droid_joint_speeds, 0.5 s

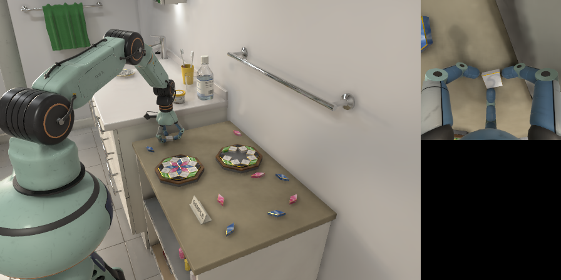R joints -45 71 64 -4 42 17, 434 451 4, 0 0 -100, 86 52 0, 44, tips 0 -30 132, 26 15 132, -26 15 133. Torso joints 319. Base. Camera 73 -761 732, 37 78 -51, 90 -43 -1

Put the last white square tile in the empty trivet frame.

[0.00, 0.00, 0.00, 0.00, 0.00, 0.00, 0.87, 0.000, 0.012, -0.001, -0.013, -0.007, 0.000, 0.016, -0.008, 0.000, 0.000, 0.000, 0.000, 0.000]
